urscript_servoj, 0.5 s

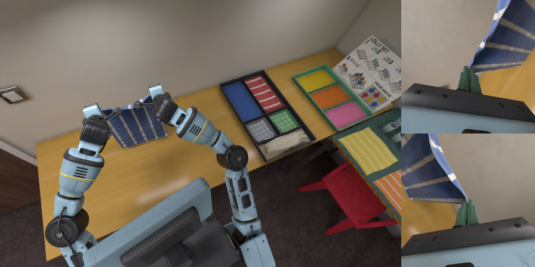R joints 153 14 -84 55 -111 75 -48, 745 -126 1232, 83 -1 -56, 56 0 83, 2. L joints 153 12 -84 53 -111 75 -47, 747 110 1230, 83 -1 -56, -56 0 -83, 2. Torso joints 306. Base. Camera 167 -47 1943, 41 -22 -89, -41 -91 4
servoj([2.6687, 0.2403, -1.4626, 0.9565, -1.9435, 1.3159, -0.8296]) # right
rq_move(252) # right
servoj([2.6697, 0.2067, -1.4724, 0.9295, -1.9330, 1.3025, -0.8189]) # left
rq_move(251) # left
set_torso([0.306])
set_base([0.000, 0.000, 0.0000])

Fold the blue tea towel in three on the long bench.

servoj([2.6255, 0.0979, -1.4598, 0.6454, -1.9375, 1.2081, -0.9827]) # right
rq_move(255) # right
servoj([2.6228, 0.0538, -1.4670, 0.5893, -1.9232, 1.1880, -0.9920]) # left
rq_move(255) # left
